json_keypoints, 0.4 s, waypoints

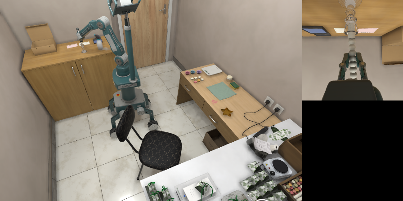R 430 -431 339, 21 -79 -57, 97 26 -1, 16. Base. Camera 79 1562 1249, -16 -68 -72, -97 23 -1
{"arm": {"points": [404.6, -335.8, 407.8, 412.5, -435.8, 339.6, 446.8, -426.5, 339.1]}, "base": [0.0, 0.0, 0.000]}

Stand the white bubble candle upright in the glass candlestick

{"arm": {"points": [403.9, -335.8, 407.9, 402.9, -437.9, 338.9, 456.7, -422.8, 338.5]}, "base": [-0.1, 0.0, 0.000]}
